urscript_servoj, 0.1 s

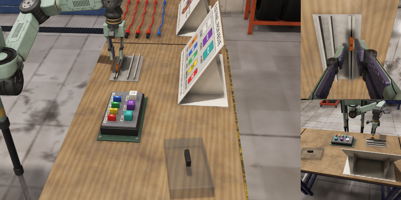R joints -85 111 74 101 66 100 76, 627 235 973, 0 0 -100, -99 11 0, 23. Torso joints 582. Base. Camera 771 -1219 1757, 0 82 -58, 100 -1 -2
servoj([-1.4893, 1.9425, 1.2976, 1.7559, 1.1459, 1.7517, 1.3208])
rq_move(206)
set_torso([0.582])
set_base([0.000, 0.000, 0.0000])

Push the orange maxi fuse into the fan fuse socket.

servoj([-1.4983, 1.9196, 1.3192, 1.7784, 1.1713, 1.7301, 1.3210])
